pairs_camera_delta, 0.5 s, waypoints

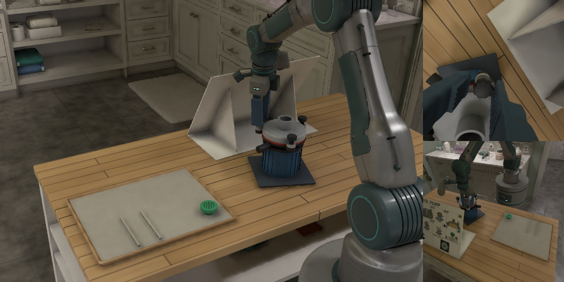R 149 -74 1469, 3 81 59, 37 -55 74, 34. Camera 805, 2 -88 -48

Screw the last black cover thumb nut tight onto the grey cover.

position x=-15 y=+1 z=-3 rotation rx=+1.5 ry=-60.2 rz=-32.7
